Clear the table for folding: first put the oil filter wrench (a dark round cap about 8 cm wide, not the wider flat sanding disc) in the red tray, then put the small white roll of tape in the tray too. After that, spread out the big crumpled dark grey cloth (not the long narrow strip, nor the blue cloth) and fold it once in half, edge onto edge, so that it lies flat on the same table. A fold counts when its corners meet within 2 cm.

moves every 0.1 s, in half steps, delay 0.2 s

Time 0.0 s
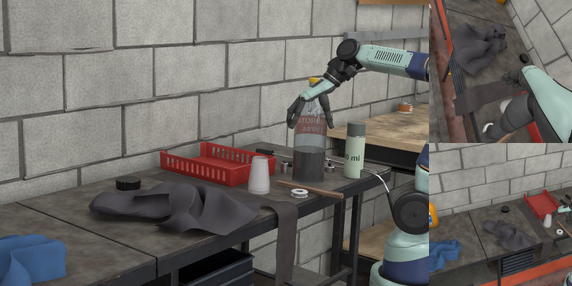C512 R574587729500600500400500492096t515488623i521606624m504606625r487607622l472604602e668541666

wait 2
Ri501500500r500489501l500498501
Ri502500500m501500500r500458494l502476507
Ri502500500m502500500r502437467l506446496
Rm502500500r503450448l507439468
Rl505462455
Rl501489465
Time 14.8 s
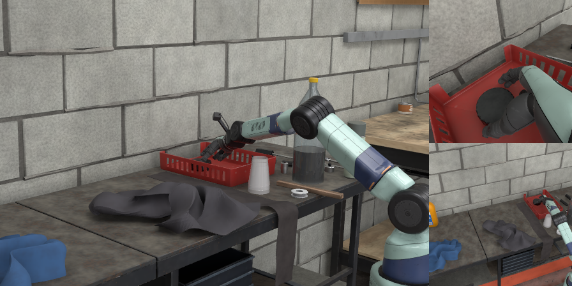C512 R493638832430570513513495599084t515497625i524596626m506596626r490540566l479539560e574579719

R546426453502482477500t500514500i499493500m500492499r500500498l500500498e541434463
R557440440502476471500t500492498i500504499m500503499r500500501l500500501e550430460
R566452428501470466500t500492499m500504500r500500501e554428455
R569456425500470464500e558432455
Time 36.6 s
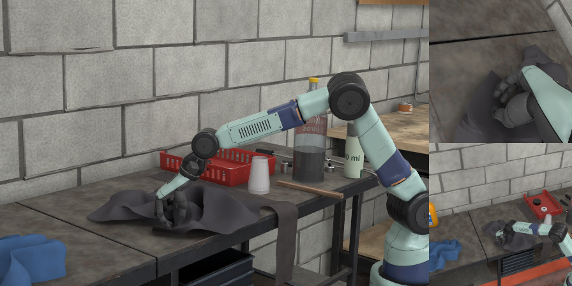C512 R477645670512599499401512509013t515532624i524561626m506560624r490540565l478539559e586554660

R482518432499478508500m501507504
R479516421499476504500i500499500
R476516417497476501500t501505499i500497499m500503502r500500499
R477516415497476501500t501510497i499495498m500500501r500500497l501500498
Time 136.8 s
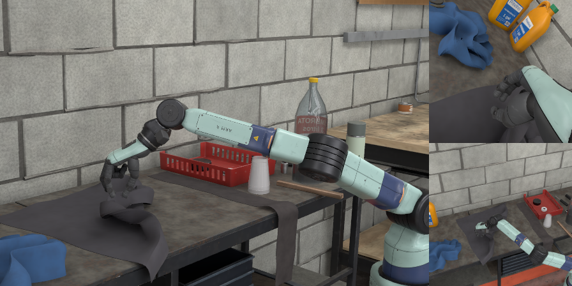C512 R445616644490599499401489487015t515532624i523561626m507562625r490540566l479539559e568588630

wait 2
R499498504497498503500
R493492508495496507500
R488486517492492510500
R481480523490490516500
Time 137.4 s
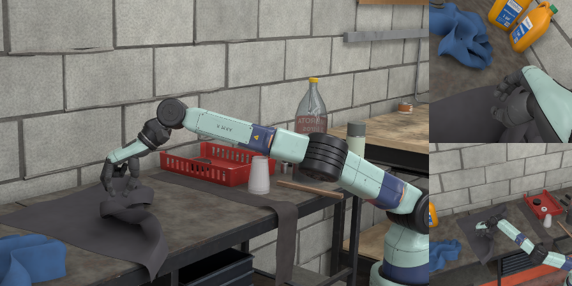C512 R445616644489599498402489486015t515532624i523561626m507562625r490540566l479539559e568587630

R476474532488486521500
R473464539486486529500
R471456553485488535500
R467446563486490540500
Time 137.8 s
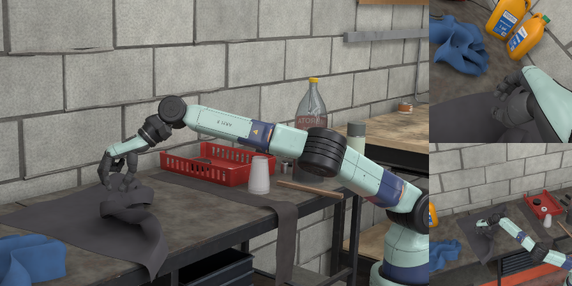C512 R441611649479597491405477481015t515532624i523561626m507562625r490540566l479539559e568584635

R466438579486494546500
R467432594486500550500
R471426611488506553500e508454560
R477426625491516554500e513450566
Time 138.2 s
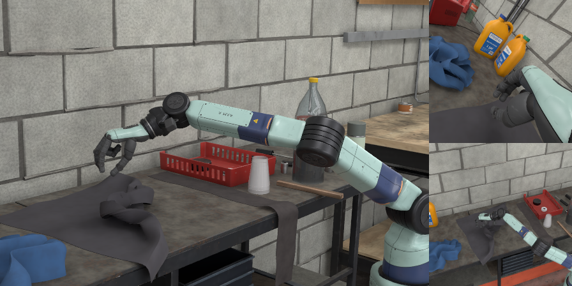C512 R436603658460590483412457479015t515532624i523562626m507562625r490540566l479539559e568580640

R484426641492524552500e520446571
R495434653495534549500e524446570
R506444663496542541500e528446569
R519460668499548534500e533446569
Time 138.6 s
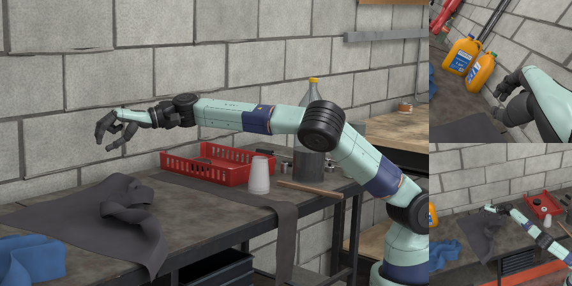C512 R431591678434573483427432488015t515532624i523562626m507562625r490540566l479539559e569572650

R531476666499552521500e537448568
R544496658499552510500e542448566
R554514642499550497500e548450563
R561532621498546487500e551452558
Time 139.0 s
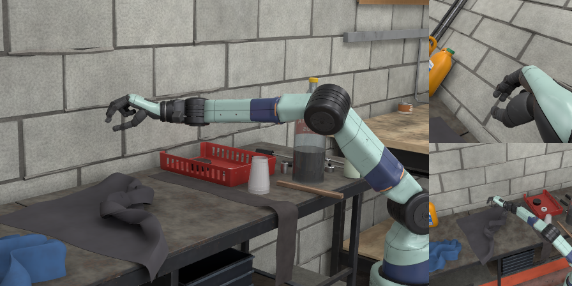C512 R434583709420560504441420509015t515532624i523562626m507562625r490540566l479539559e576562664

R568546596497540478500e553454555
R572556568494530470500e557456550
R573560539494520464500e558460546
R573562511493510459500e560462540
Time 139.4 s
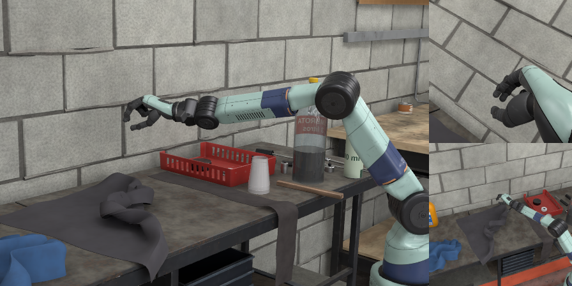C512 R443589726426565520439424523015t515532624i523562626m507562625r490540566l479539559e582556672

R570558487493502459500e559466536
R569554467493494459500e557468531
R564546451492486463500e556472526
R561540437493480466500e551474522
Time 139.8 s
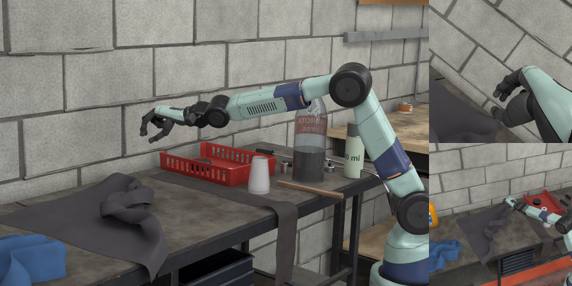C512 R456599728443580521426439530015t515532624i523562626m507562625r490540566l479539559e591550678

R556530431494474470500e548478519
R550524431496474475500e543482515
R544516435495474479500e538484511
R538512439497476484500e533488509
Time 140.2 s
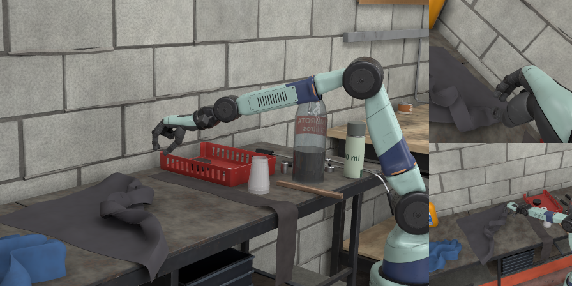C512 R467606717458590511413457523015t515532624i523562626m507562625r490540566l479539559e602545682

R533506448496478486500e527490507
R525504458497482490500
R517502470498488493500
R510502482499492496500
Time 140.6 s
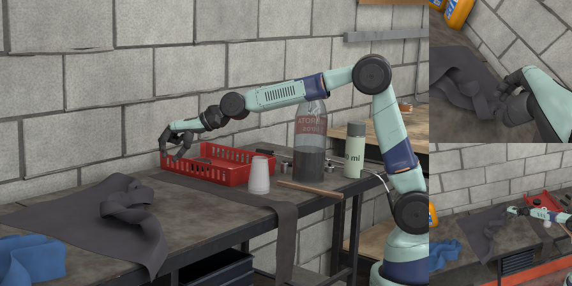C512 R472608708464593506408464513015t515532624i523562626m507562625r490540566l479539559e606543683

hold
hold
R501500498
hold
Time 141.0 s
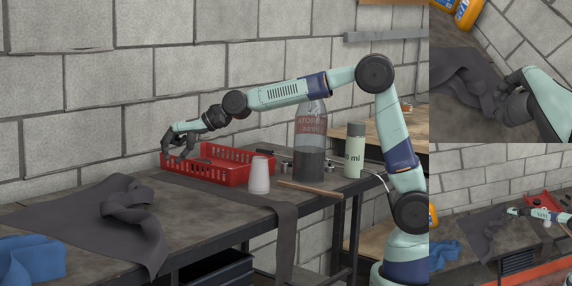C512 R474608705466594504406466509015t515532624i523562626m507562625r490540566l479539559e607542684

hold
R485514495501506509500t500489500i500511500m500511500
R468528489504514518500t500482500i500518500m500518500
R454542481505520527500
R448548479508522531500
R445548476510524533500t500497500
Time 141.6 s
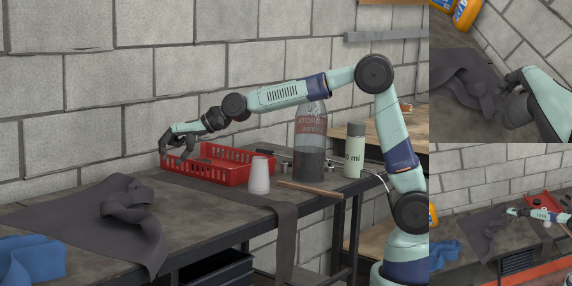C512 R471611704461592506409461512040t515519624i523575626m507575625r490540566l479539559e604543681

R445552476510524533500
R443550476509524535500
R444550478509524535500e422554413
R448550479508524531500e425558425
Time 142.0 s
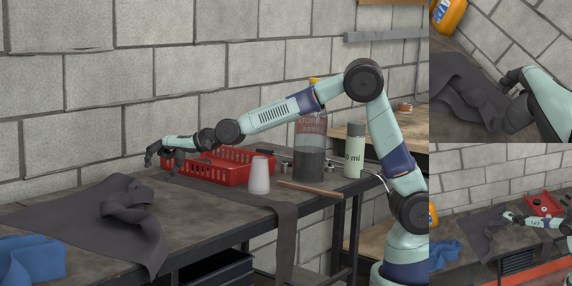C512 R463617701449585514418447520051t515514624i523579626m507579625r490540566l479539559e597547672

R454552486508520526500e431560437
R463550491506514519500e442552460
R471548498
R476546502
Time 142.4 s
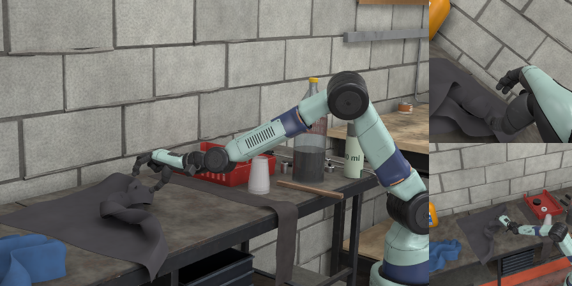C512 R454625699438574525431433528051t515514624i523579626m507580625r490540566l479539559e585555660

R477548505
R479548505
R481546506
R488532504
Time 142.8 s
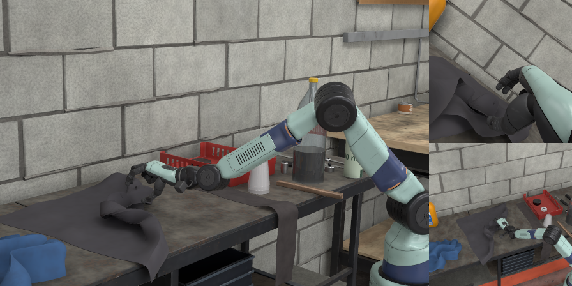C512 R449632699435570528435429528051t515514624i523579626m507580625r490540566l479539559e578562657

R493518502
hold
hold
hold
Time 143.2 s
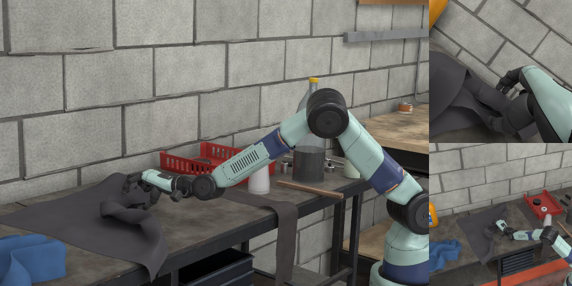C512 R447638699435570528436429528051t515514624i523579626m507580625r490540566l479539559e573566658

R490504505
R482508509501500498500
R473510512
R473508512
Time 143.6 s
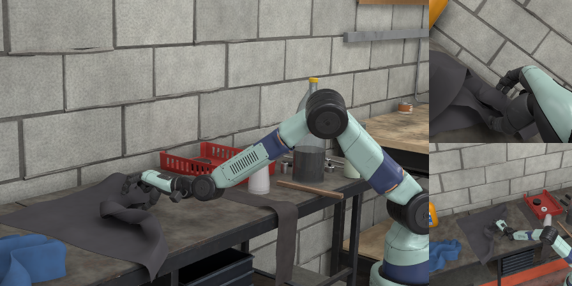C512 R446639700435570528436429528051t515514624i523579626m507580625r490540566l479539559e573566658

R470504513
R470502513
R468502512
R470500513
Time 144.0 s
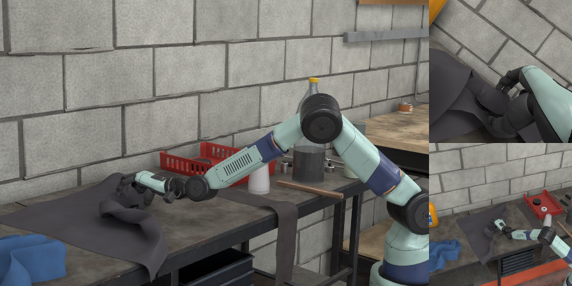C512 R441640702436571528435430528051t515514624i523579626m507580625r490540566l479539559e569570659

R480500510
hold
Rt500501500
R498500499
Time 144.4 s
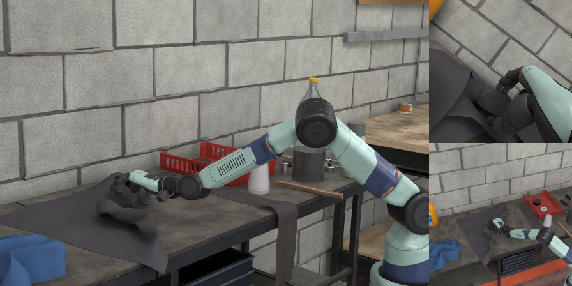C512 R437640704436571528435430528051t515514624i523579626m507580625r490540566l479539559e567572660

hold
hold
Rt500505500i500495500m500495500
R499502502
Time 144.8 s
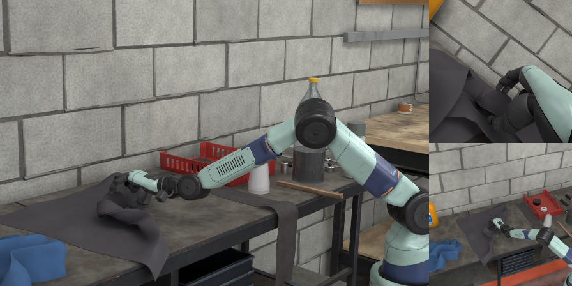C512 R437640704435571528435430528050t515514624i523579626m507580625r490540566l479539559e567572660

Rt500505500i500495500m500495500
R497504501t500504500i500494500m500495500
Rt500504500i500494500m500495500
R497504501t500504500i500494500m500495500
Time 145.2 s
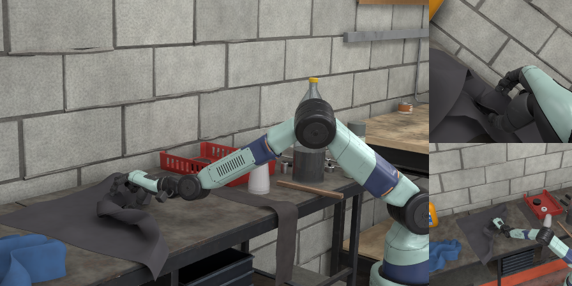C512 R437640704435571528435430528040t515519624i523574626m507574625r490540566l479539559e567573660

Rt500504500i500494500m500495500
R499504502t500504500i500494500m500495500
Rt500505500i500494500m500495500
R497504501t500505500i500494500m500495500
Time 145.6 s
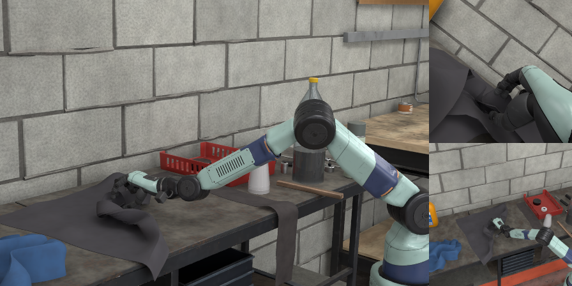C512 R437641704435571528435430528028t515523624i523566626m506568625r490540566l479539559e566573660

Rt500505500i500494500m500495500
R497504501t500505500i500494500m500495500
Rt500505500i500493500m500495500
R497504501t500505500i500493500m500495500
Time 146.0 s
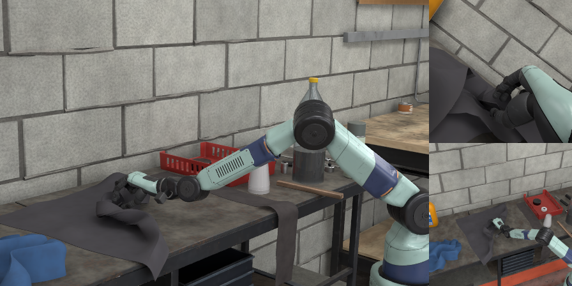C512 R437641704435571528435430528016t515529625i523559626m506561625r490540566l479539559e566573660

Rt500505500i500493499m500495500
R497504501t500505500i500493498m500495500
Rt500505500m500495500
Rt500506500m500495500
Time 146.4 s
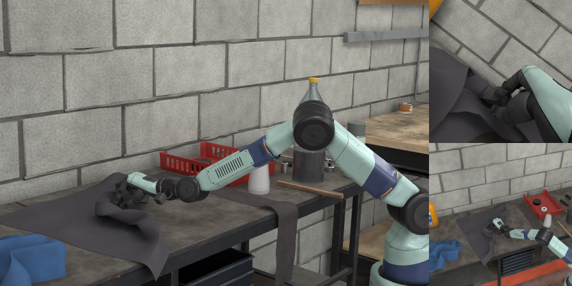C512 R436642704435571528435430528003t515535625i524551626m507555625r490540566l479539559e566574660

Rm500494499
Rt500506499i499498500m500497499
Rt501521493i497491497m499490495r500500499l500500499
Rt504536483i494483492m497484490r500500497l501500497
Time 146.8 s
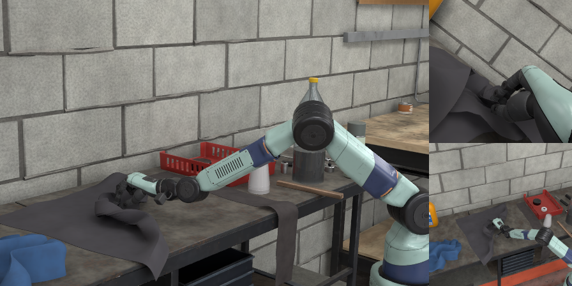C512 R436642704435571528435430528001t515535626i525550626m507552626r490540566l479539559e565574660

Rt506545475i492479489m497479487
Rr500500497l501501497
Rr500500497l501500498
Rl500500498
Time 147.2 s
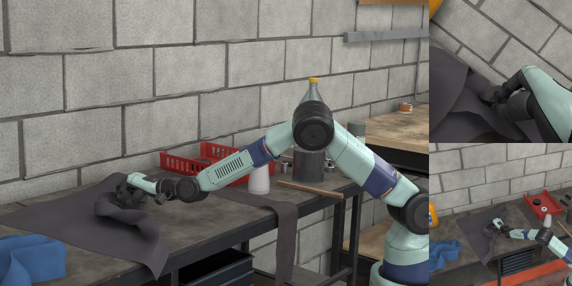C512 R436642704435571528435430528000t515537625i524548625m506551626r490540563l479540556e565574660

R504492499r500500497l500500498
R513474500l500500498
R522454499r500501497l500501498
R532440501l500501498
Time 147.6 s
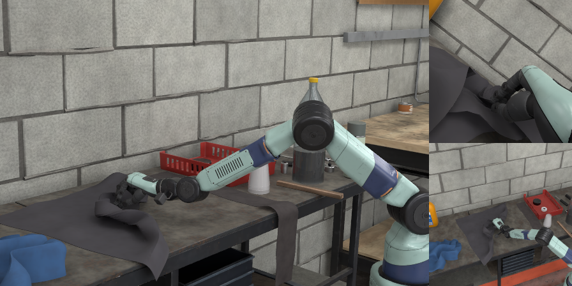C512 R437642704435571528435430528000t515537625i525548625m506551626r490540560l479540554e566574660

R539436503499496497500r500501498
R550434507498490495500r500501498l500501499
R560434511496484492500l500501499
R568436511497480490500r499501499
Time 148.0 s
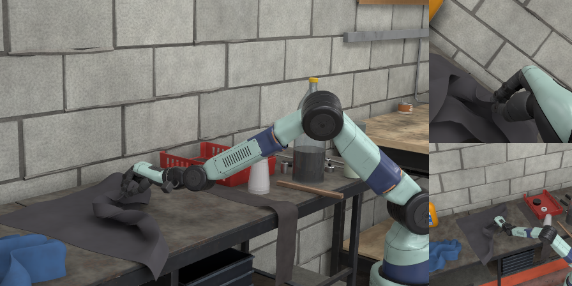C512 R441633704435571528434430528000t515537625i525548625m506551626r490541557l478541552e571567660

R570438512497478490500r499502499
R564446510497480490500
R550456507496484492500
R530472504t506544476
